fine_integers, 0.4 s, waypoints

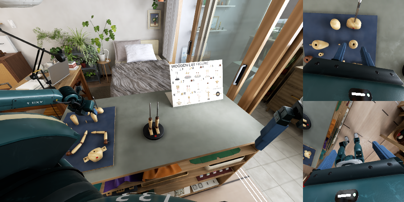R 326 -133 363, 0 0 -100, 0 -100 0, 110. L 340 596 98, 37 23 -90, 51 -86 -1, 44. Base. Head 31 38. Camera 103 45 572, 67 41 -62, 52 -86 0
32636,-13311,36308,-31397,13,-8,11000,33979,59598,9766,-28413,-7839,-6418,4447,0,0,0,5447,6709

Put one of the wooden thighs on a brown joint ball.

32642,-13304,36304,-31398,10,-5,11000,35188,60363,6505,-28414,-7844,-6408,4447,6,5,-1,5440,6710
